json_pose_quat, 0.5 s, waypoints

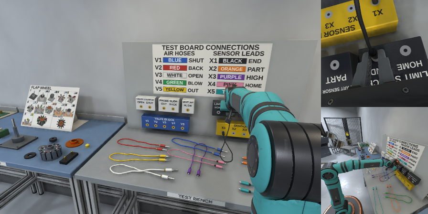R 839 -62 190, 77 -9 -64, 12 99 0, 13. Base. Camera -167 163 563, 93 14 -33, 14 -99 -1
{"arm": {"position": [0.839, -0.062, 0.190], "rotation": [0.426, 0.053, 0.903, -0.025], "gripper": 0.013}, "base": [0.000, 0.000, 0.000]}

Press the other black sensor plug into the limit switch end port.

{"arm": {"position": [0.849, -0.063, 0.191], "gripper": 0.000}}
